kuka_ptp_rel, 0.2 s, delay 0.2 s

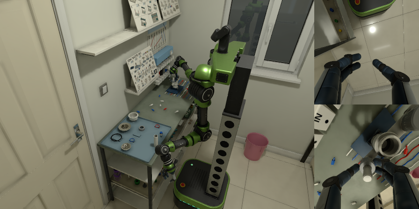R joints 42 43 63 41 -102 99, 588 -589 929, 0 0 -100, -66 -75 0, 31, tips 0 -24 145, 12 23 147, -12 24 147. L joints 58 -17 114 -40 -103 -86, 160 477 765, 0 0 -100, -94 35 0, 26, tips 0 22 146, 12 -21 146, -12 -21 146. Torso joints 607. Base. Camera -169 1314 1980, 37 -74 -56, -89 -45 0

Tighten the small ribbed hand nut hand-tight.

R: PTP_REL {A1 -1.36, A2 -4.00, A3 6.99, A4 -9.53, A5 10.28, A6 21.44}
R: GRIP(11.3)
R: SET_thumb({thumb_x 0.0, thumb_y 12.0, thumb_z -5.2})
R: SET_index({index_x 0.0, index_y -10.1, index_z -3.6})
R: SET_middle({middle_x 0.0, middle_y -9.2, middle_z -3.2})
L: GRIP(26.1)
